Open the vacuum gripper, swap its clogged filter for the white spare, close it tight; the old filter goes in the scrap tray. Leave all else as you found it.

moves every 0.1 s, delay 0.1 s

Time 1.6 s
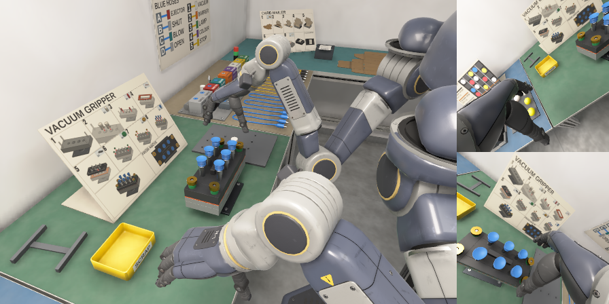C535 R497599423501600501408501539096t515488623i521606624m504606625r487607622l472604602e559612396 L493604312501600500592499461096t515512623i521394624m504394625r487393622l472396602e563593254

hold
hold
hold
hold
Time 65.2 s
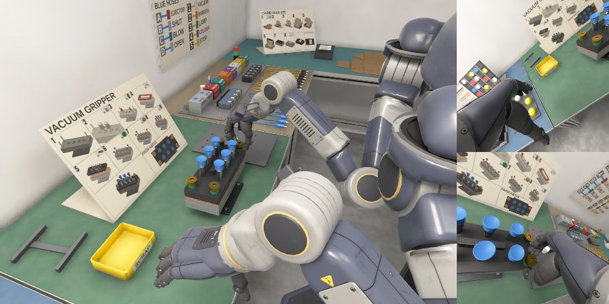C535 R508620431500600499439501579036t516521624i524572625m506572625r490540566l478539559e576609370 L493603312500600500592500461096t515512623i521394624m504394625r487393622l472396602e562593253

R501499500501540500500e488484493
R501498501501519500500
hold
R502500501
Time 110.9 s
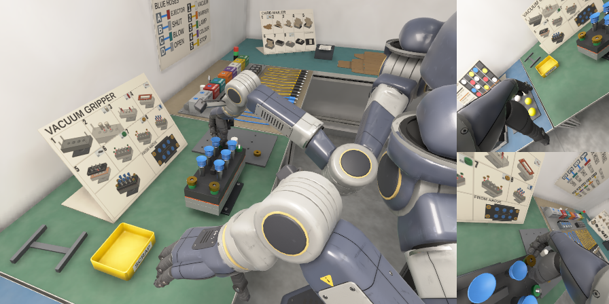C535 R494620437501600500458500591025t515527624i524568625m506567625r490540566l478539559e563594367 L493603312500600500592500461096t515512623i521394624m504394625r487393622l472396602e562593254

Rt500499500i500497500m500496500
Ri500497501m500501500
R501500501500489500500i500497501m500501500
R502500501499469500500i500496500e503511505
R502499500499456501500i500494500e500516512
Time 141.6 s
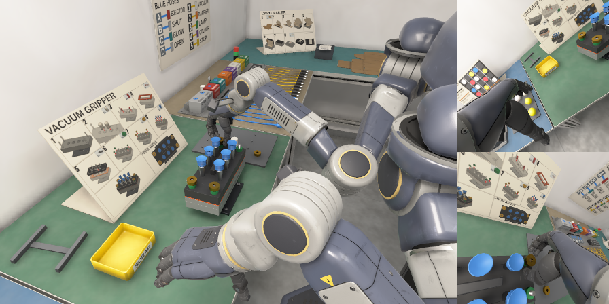C535 R494619437500600499443501582036t516521625i524572625m506572625r490541566l479539560e563594367 L493604312500600500592500461096t515512623i521394624m504394625r487393622l472396602e562593254

R501499501501510500500
hold
hold
Rt499505500i500497500m500496500
Rt499506500i499496500
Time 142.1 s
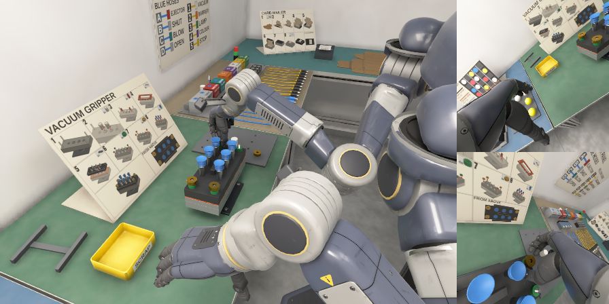C535 R494619437500600500458500591036t516521625i524572625m506572625r490541566l479539560e563594367 L493603312500600500592500461096t515512623i521394624m504394625r487393622l472396602e562593254

Rm500495500
Rt500505500i500496500m500495500
Rt500505500m500495500
Rt500500499i500496500m500495500
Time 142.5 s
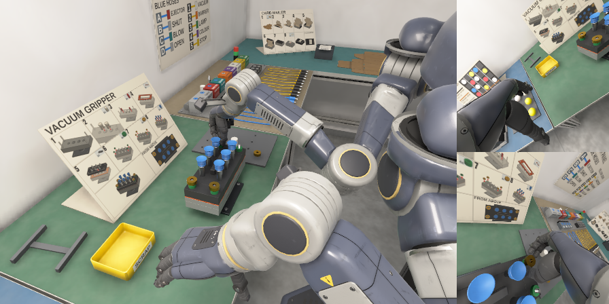C535 R494619437501600500458500591025t515527625i523568625m506566625r490541566l479539560e563594367 L493604312500600500592500461096t515512623i521394624m504394625r487393622l472396602e562593254

Rt500499499i500496500m501500500
Rm500501500
R501499500500497501500i500496500
R502500500500479500500t501503500i500499500m500498499
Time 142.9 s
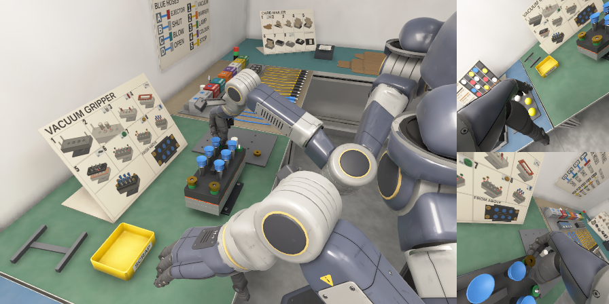C535 R493619437500600500457500590023t515526624i524563625m506565626r490541566l479539560e563594367 L493604312500600500592500461096t515512623i521394624m504394625r487393622l472396602e562593254

R502500500500461500500t501509498i499497499m500495498r500500498l500501498e501512507
R502499500500453500500t501510498i499497499m500494498r500500497l501500497
R501499501500451500500t500511497i499494498m500494498l501501497
R501499501499450501500t499512497i499493498m500493498r500500497l501501497
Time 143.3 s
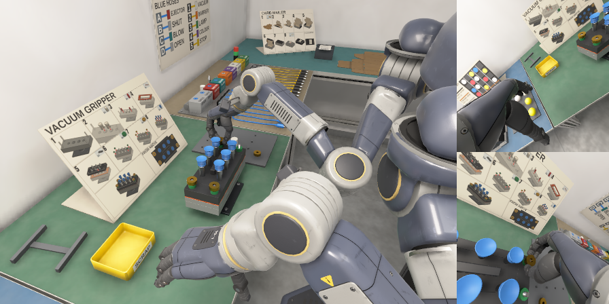C535 R494619437501600501415501552019t516529624i524563625m506563625r490541563l479539557e562597370 L493603312500600500592500461096t515512623i521394624m504394625r487393622l472396602e562593253

R502499501499449501500t499515496i499493498r500500497
R502499501500449500500t500517495i499492497m499492497r500500497l500500498e470490533
R501499501500450500500m499491496r500500497l500500498
R501499501499466501500l500500498
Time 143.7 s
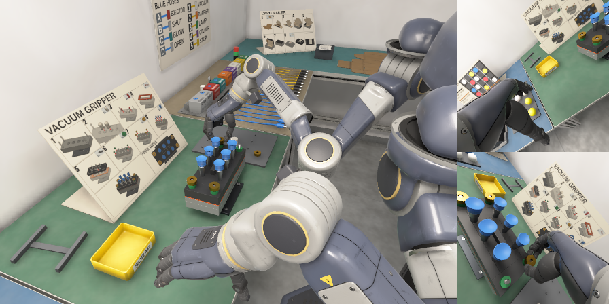C535 R494619437501600501402501478018t516529624i524562625m506563625r490541560l479540554e552596382 L493603312500600500592500461096t515512623i521394624m504394625r487393622l472396602e562593254

R501498502499486501500m500492497r500501497l500501498
Rt498517494
hold
R501499501t498515495i499493498m500493497l500501499
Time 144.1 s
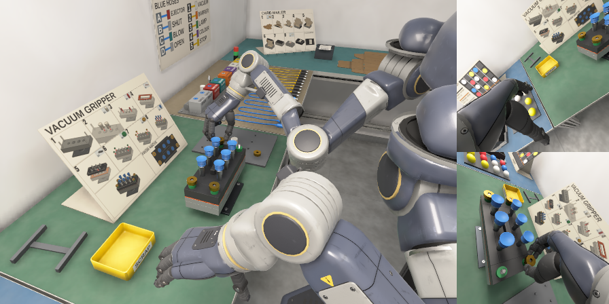C535 R494619437500600501410500457018t517529624i524562625m506563625r490541557l479541552e547595389 L493604312500600500592500461096t515512623i521394624m504394625r487393622l472396602e562593254

Rt500506499i499497499m500497499l500500499
Rt501499500i500501500m500501500l500500501
Rt501498500i500502500m500502500r500500501
Rt500497500i500503500m500503500
Rt500497500i500504500m500504500
Rt499495500i500506500m500507500r500500502l500500502
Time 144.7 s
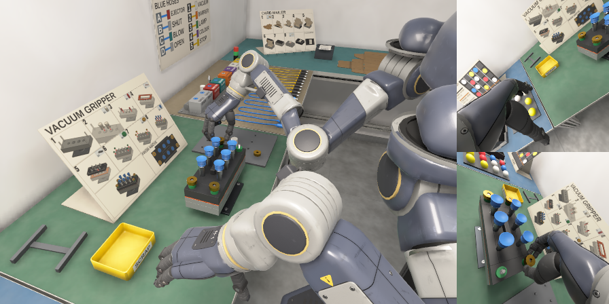C535 R494619437500600501409500458023t517526624i524564625m506565625r491542558l478541552e547595389 L493603312500600500592500461096t515512623i521394624m504394625r487393622l472396602e562593254

Ri500506500l500500503
Rt498498500r500499506l500498505
hold
R502499500500502500500r499499505l500500502
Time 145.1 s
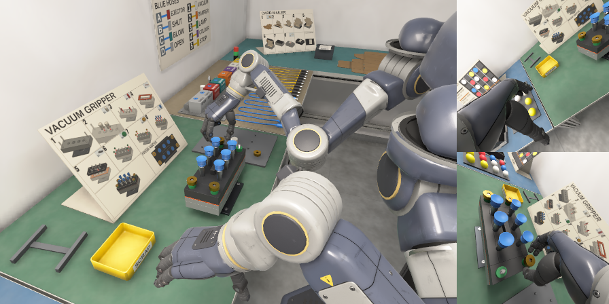C535 R494619437500600501409500458035t516522624i524571625m506572625r491541561l478540556e547595389 L493603312500600500592500461096t515512623i521394624m504394625r487393622l472396602e562593254

R501500500500518500500l501500502e507499484
R501500500500538500500
R502499500500548500500e527503463
R502499500500551500500
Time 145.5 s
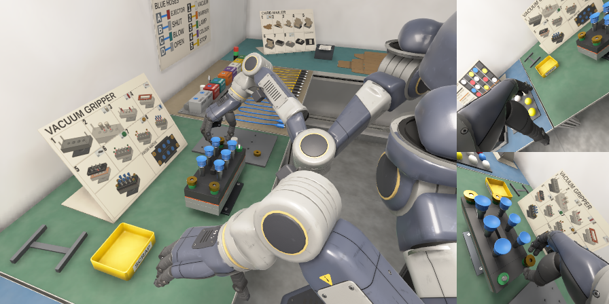C535 R494619437500600500401500485035t515522624i524572625m506572625r490540566l479539559e551595382 L493604312500600500592500461096t515512623i521394624m504394625r487393622l472396602e562593253

R501499501500551500500
R501500501501550500500
R500499501501549500500
R500498500501549501500
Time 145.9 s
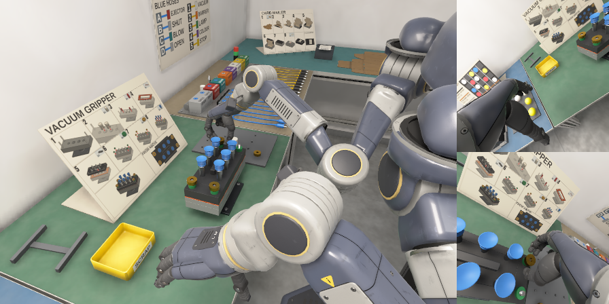C535 R494619437501600499419501558035t515522624i524572625m506572625r490540566l479539559e562596369 L493603312500600500592500461096t515512623i521394624m504394625r487393622l472396602e562593254

R500498500501536501500e499493495
R501499501501516500500
hold
hold
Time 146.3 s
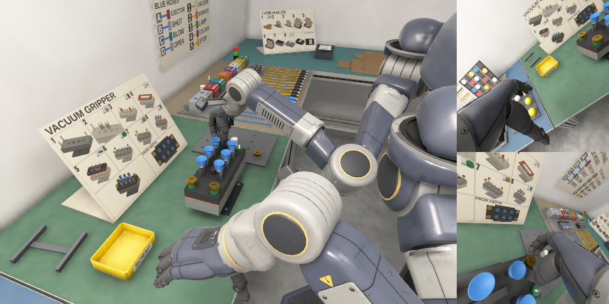C535 R494619437500600500458500591035t515522624i524572625m506572625r490540566l479539559e563594367 L493604312500600500592500461096t515512623i521394624m504394625r487393622l472396602e562593253

Rm500499500
Rt500504500i500496500m500495500
hold
Rt500504500m500495500
Rt500503500i500497500m500495500
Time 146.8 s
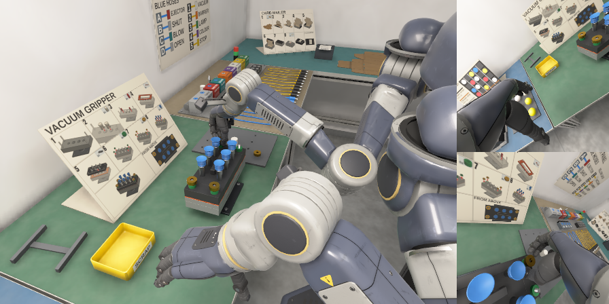C535 R494619437500600500458500591029t515525624i524569625m506568625r490540566l479539559e563594367 L493603312500600500592500461096t515512623i521394624m504394625r487393622l472396602e562593253

Rt500503500i500497500m500495500
Rt500499500i500497500m500495500
Ri500497500m500499500
Ri500497500
R501500500500487500500i500497500
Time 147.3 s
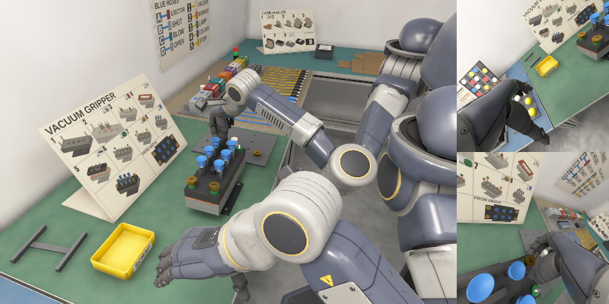C535 R494619437500600500458500591023t515526624i524564625m506563626r490540566l479539559e563594367 L493603312500600500592500461096t515512623i521394624m504394625r487393622l472396602e562593253

R501500500500467500500i500496500e503508504
R502499500500455500500t500501500i499501500m500499499e499515513
R502499500499450501500t500509498i499497499m500495498r500500499l500500499
R501499500499448500500t501516496i498493497m500492497r500500497l500500497
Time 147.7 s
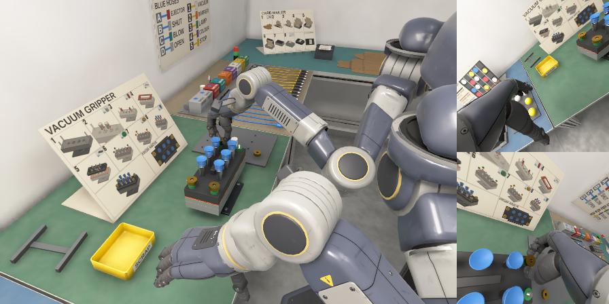C535 R494619437501600501425500566023t515525624i524564626m506563625r490540566l479539559e563597370 L493603312500600500592500461096t515512623i521394624m504394625r487393622l472396602e562593254

R501499499500448500500t502519495i499489497m499490497
R501499499500449501500t502517495m499491496r500500497l501500497e471491530
R501499500499449501500r500500497
R501499500499460501500l501501498e477491530
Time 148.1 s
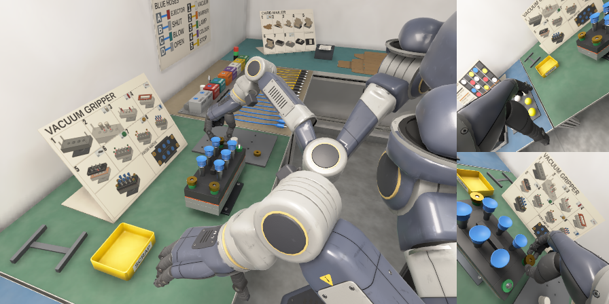C535 R494619437501600501400501493018t515529624i524563625m506561625r490540563l479539556e553597381 L493604312500600500592500461096t515512623i521394624m504394625r487393622l472396602e562593254

R502498500499481501500t501517495i498491497r500500497l500500498
R502499500t500514496i498492498m500494498l500500498
R502499500500500500500t500511497i498494498m501495498r500501497l500500498
Rt501514496i498493498m501494498l500501498
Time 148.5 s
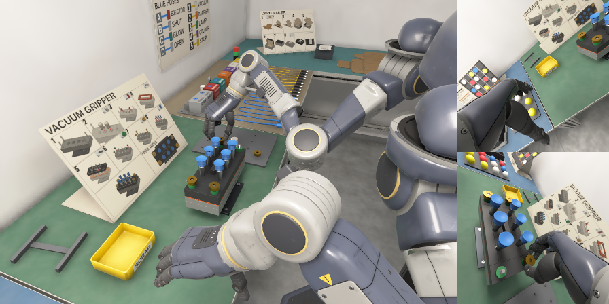C535 R494619437499600500409499458018t515529624i524563625m505561625r490540560l479540553e547595389 L493604312500600500592500461096t515512623i521394624m504394625r487393622l472396602e562593254

Rt501507499i499496499m500496499r500500499l500500499
Rt501500500i500499500m499499500r500499501l500500501
Rt500499500i500501500m499501500
Rt500497500i500502500m500502500r500500501
Rt500497499i500503499m500504499r500500501
Rt500494500i500508500m500509500r500500502l500500502
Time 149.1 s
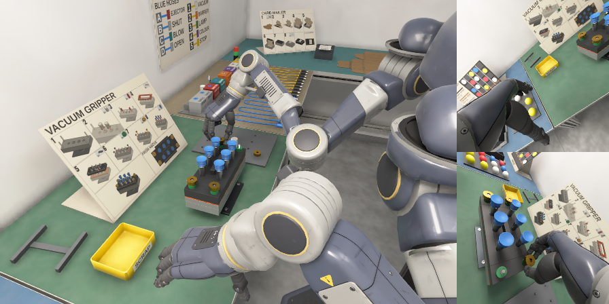C535 R494619437500600500409500458022t515527624i524565626m505563625r490540559l478540553e547595389 L493603312500600500592500461096t515512623i521394624m504394625r487393622l472396602e562593254

Rt500496500i500506500m501510500r500501503l501498503
Ri500504500m501506500r500501503l501498503
Rm501501500r500501503l501499503
Rr500500503
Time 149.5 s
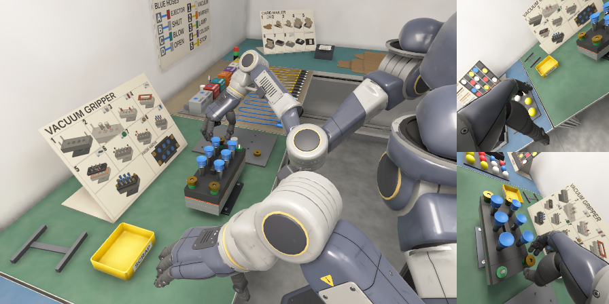C535 R494619437500600500409500458035t515522624i524572625m506573625r490540562l479539556e547595389 L493603312500600500592500461096t515512623i521394624m504394625r487393622l472396602e562593254

R501499500500512500500
R501500500500533500500r500500502l500500501
R501500500500546500500l500500501e525504464
R502499500500550500500l500500501
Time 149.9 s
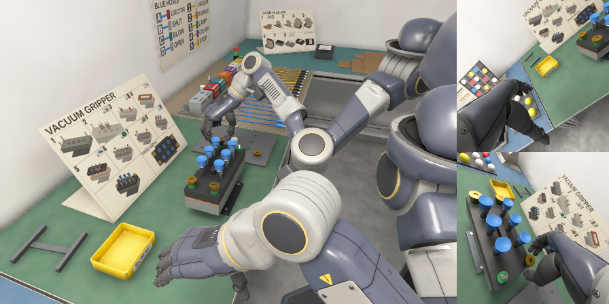C535 R494619437500600500402500480036t515522624i524572625m506572625r490540565l479538558e550596384 L493604312500600500592500461096t515512623i521394624m504394625r487393622l472396602e562593254

R502499500501551500500
R501499501501550500500l500501501
R500499501501549500500e515494481
R500499500501549500500
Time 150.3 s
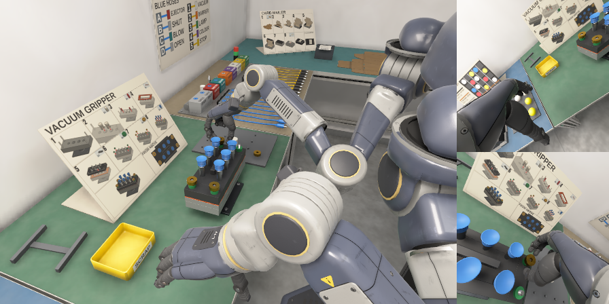C535 R494619437500600500416501554036t515522624i524572625m506572625r490540566l479539559e562597370 L493603312500600500592500461096t515512623i521394624m504394625r487393622l472396602e562593254

R500499500501541500500
R500498501501522500500
R501499501
hold
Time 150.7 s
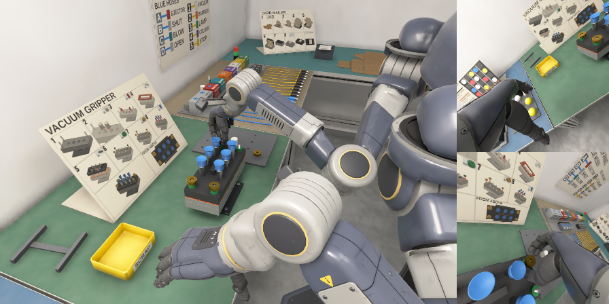C535 R493619437500600500457500590036t515522624i524572625m506572625r490540566l479539560e563594367 L493604312500600500592500461096t515512623i521394624m504394625r487393622l472396602e562593254

R502500500500500500500
hold
hold
R501499501t500504500i500495500m500495500
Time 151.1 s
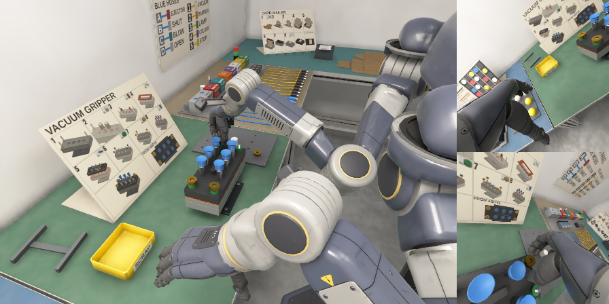C535 R494619437500600500458500591036t515522624i524572625m506572625r490540566l479539560e563594367 L493603312500600500592500461096t515512623i521394624m504394625r487393622l472396602e562593254

hold
Ri500495500m500495500
Rt500503500i500495500m500495500
Ri500495500m500495500
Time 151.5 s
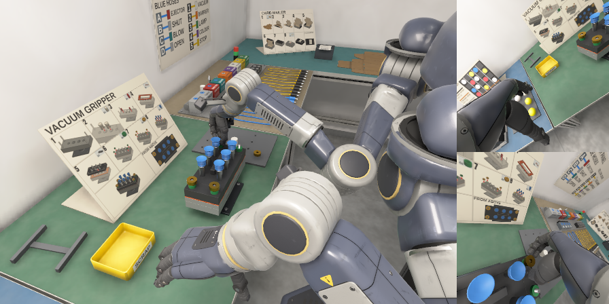C535 R494619437500600500458500591026t515525624i524567625m506566625r490540566l479539560e563594368 L493603312500600500592500461096t515512623i521394624m504394625r487393622l472396602e562593254

Rt500503500i500495500m500495500
Rt500503501i500495500m500499500
Rt500502500i499499500m500498499
Rt501509497i499496498m500495497r500500498l500500498
Rt501514496i498494498m500492497r500500497
R501500500500492500500t501513496r500500497l501500497
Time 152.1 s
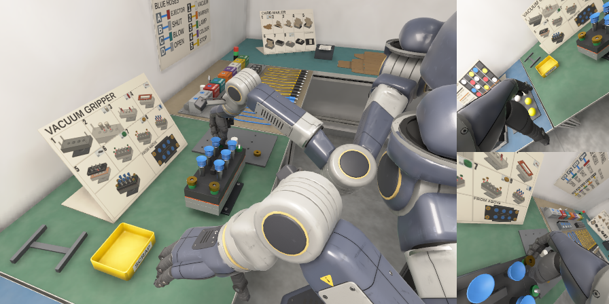C535 R494619437500600500458500591020t515528624i524562625m506563625r490540565l479539559e563594368 L493604312500600500592500461096t515512623i521394624m504394625r487393622l472396602e562593254

R501500500500473500500t501513497i499493498r500500497
R502499500499458500500r500500497l501500498
R502499500499452500500t501514496i499492497m499492497r500500497l500500498e491499508
R501499501500451500500t500516495i498491497m499490496r500500497l500500498
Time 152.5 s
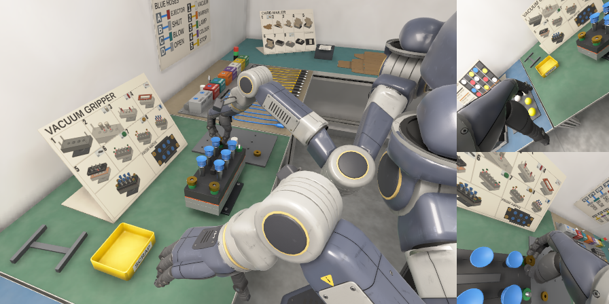C535 R494618437501600500422501563019t516529624i524562625m507563625r490540561l479539556e563595368 L493603312500600500592500461096t515512623i521394624m504394625r487393622l472396602e562593254

R501499500500450501500t500518495i498490497m499489496l500500498
R502499501500449501500t500518494m500490496r500501497l500501498e471496531
R502498501500448500500l500501498
R501498501499454500500
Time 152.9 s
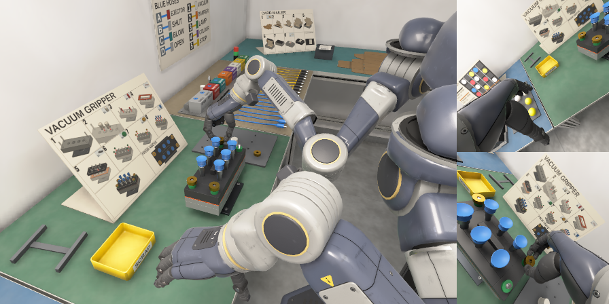C535 R494618437500600501400500491018t516529624i523561625m506562625r490541558l479540553e553595378 L493604312500600500592500461096t515512623i521394624m504394625r487393622l472396602e562593254

R502498501499473501500
R502498501499491501500i499491497r499501499l500501499
hold
hold
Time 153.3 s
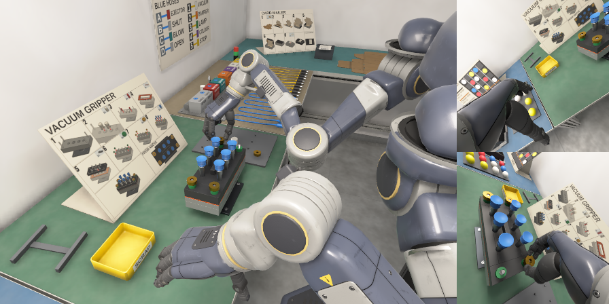C535 R494618437499600500409499458018t516529624i524561625m506562625r490542556l479541551e547594388 L493603312500600500592500461096t515512623i521394624m504394625r487393622l472396602e562593253

hold
Rt499513496i499494498m500493497r500501500
Rt500504499i500498499m500498499r500501500
Rt500499500i500501500m500501500r500499500
Rt500498500i500502500m500502500r500499500
Rt500497500i500503500m500503500
Rt500496500i500505500m500505500l500500501
Rt499494500i499508500m500508500r500498503l501498503
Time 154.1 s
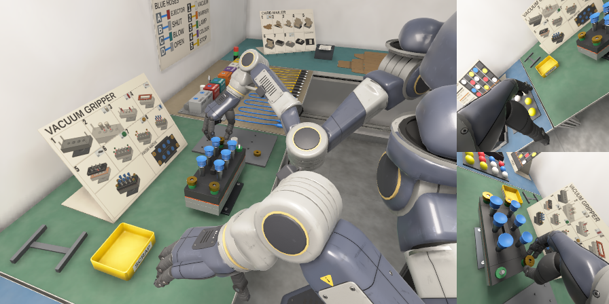C535 R494618437499600500409499458024t516526624i525564625m506565626r490541556l478541551e546594388 L493603312500600500592500461096t515512623i521394624m504394625r487393622l472396602e562593254

Rt499497500m500506500r500499506l500498505
Rl500499503
Rr500500503l500500502
R501500501500505500500r500500502l500500502
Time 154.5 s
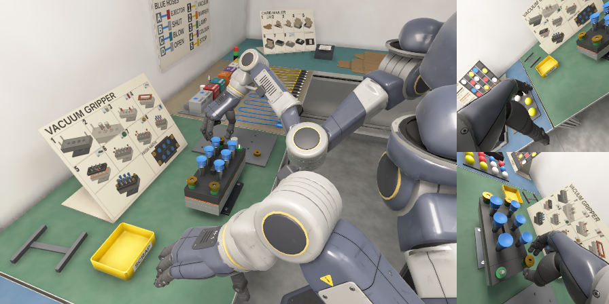C535 R494618437499600500409499458036t515522624i524572625m506572626r490540561l478540555e546594388 L493604312500600500592500461096t515512623i521394624m504394625r487393622l472396602e562593254

R501500501500524500500r500500502e511500479
R502500500500542499500r500500502l500500502
R502500499500550500500r500500502e529504462
R502500500501551500500r500500502l501500502
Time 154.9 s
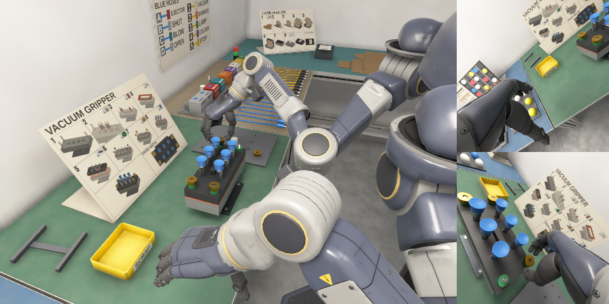C535 R494618437500600500400500491036t515522624i524572625m506572626r490540564l478539558e551594380 L493604312500600500592500461096t515512623i521394624m504394625r487393622l472396602e562593254

R502500501501550500500
R501500501501549500500
R500500501501549500500
R500500500501547500500e503493493
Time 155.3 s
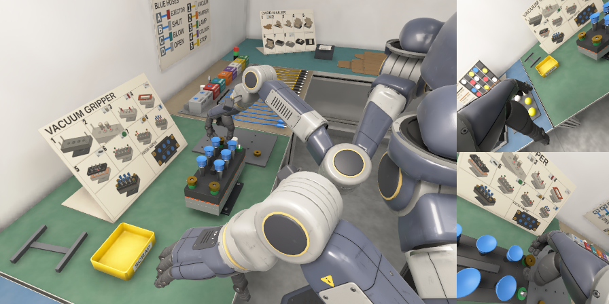C535 R494619437501600500422501562036t515522624i524572625m506572626r490540566l479539559e562595368 L493603312500600500592500461096t515512623i521394624m504394625r487393622l472396602e562593254

R501499501501531501500
hold
hold
hold
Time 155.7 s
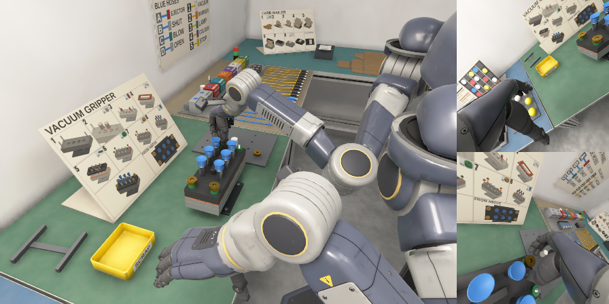C535 R494619437500600500458500591036t515522624i524572625m506572626r490540566l479539559e563593367 L493604312500600500592500461096t515512623i521394624m504394625r487393622l472396602e562593254

Rt500503501i500496500m500496500
Rt500504501i500495500m500494500
Rt500505500i500495500m500494500
Rt500506500i500494500m500494500
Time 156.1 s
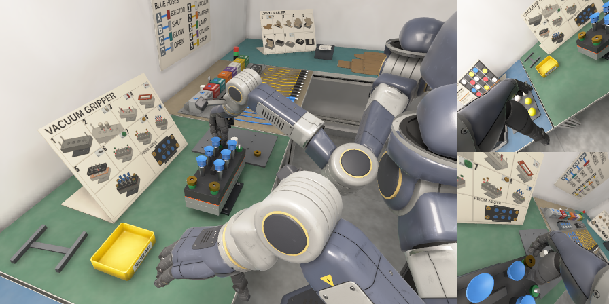C535 R494619437500600500458500591030t515524625i524569626m506569626r490540566l479539559e563593367 L493603312500600500592500461096t515512623i521394624m504394625r487393622l472396602e562593254

Rt500506500i500495500m500494500
Rt499500500i500494500m500494500
R501499500500498500500i500496500m500499499
R501500500500482499500t500510498i499496499m500496498r500500499
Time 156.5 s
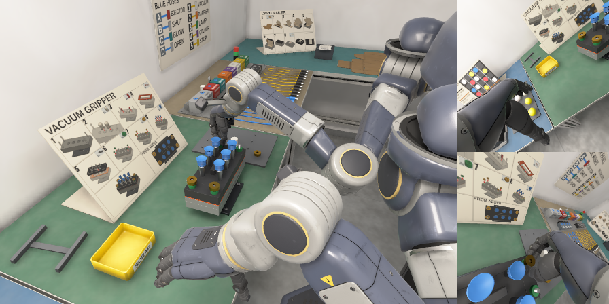C535 R494619437500600500458500591021t515527625i524563626m506563626r490540566l479539559e563593367 L493603312500600500592500461096t515512623i521394624m504394625r487393622l472396602e562593254

R501500500499462500500t501519495i499494498m500493497r500500497l500500497e501513507
R502499500499453500500t502524493i498491497m499489496
R502499501500451500500t501521493r500500497
R501499501500451501500t501521493i498489496m500488495r500500497l501500498
